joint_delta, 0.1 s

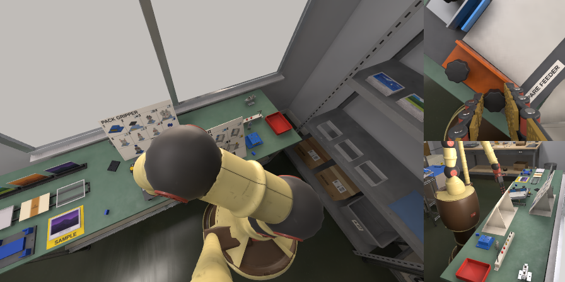R joints -67 8 43 110 -37 15 -135, 243 398 92, 20 6 -98, 84 -53 14, 27. Torso joints 256. Base. Camera 37 188 949, 47 -7 -88, -13 -99 0

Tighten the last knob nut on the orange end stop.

R500500501500499501501490 B500500500
